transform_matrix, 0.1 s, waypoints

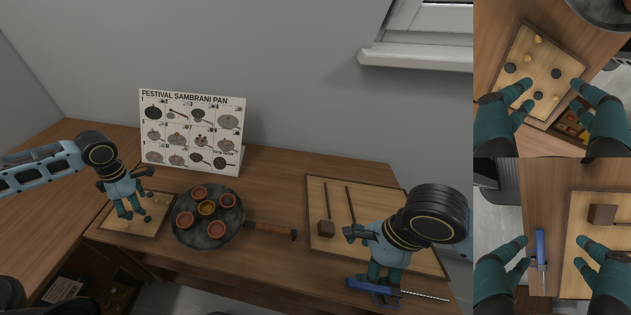R 334 -246 105, 0 0 -100, 100 4 0, 66, tips 19 -41 132, 19 41 131, -19 41 131, -19 -41 131. L 358 376 88, -3 -4 -100, -83 -56 5, 52, tips 19 33 131, 19 -35 132, -19 -35 132, -19 34 131. Base. Head 12 45. Camera 132 17 585, 69 15 -71, 21 -98 0
right matrix: -0.043 0.999 0.003 0.334 0.999 0.043 0.000 -0.246 0.000 0.003 -1.000 0.105; gripper: 0.066; thumb: 0.019 -0.041 0.132; index: 0.019 0.041 0.131; middle: -0.019 0.041 0.131; ring: -0.019 -0.041 0.131
left matrix: 0.561 -0.827 -0.033 0.358 -0.828 -0.559 -0.038 0.376 0.013 0.049 -0.999 0.088; gripper: 0.052; thumb: 0.019 0.033 0.131; index: 0.019 -0.035 0.132; middle: -0.019 -0.035 0.132; ring: -0.019 0.034 0.131
base: 0.000 0.000 0.000
head: 0.210 0.784

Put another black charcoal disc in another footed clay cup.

right matrix: -0.038 0.999 -0.002 0.334 0.999 0.038 0.004 -0.247 0.004 -0.002 -1.000 0.105; middle: -0.019 0.042 0.131; ring: -0.019 -0.042 0.131
left matrix: 0.506 -0.861 0.057 0.358 -0.838 -0.506 -0.204 0.371 0.205 0.056 -0.977 0.088; gripper: 0.039; thumb: 0.019 0.028 0.131; index: 0.019 -0.027 0.132; middle: -0.019 -0.029 0.132; ring: -0.019 0.029 0.131
head: 0.217 0.784
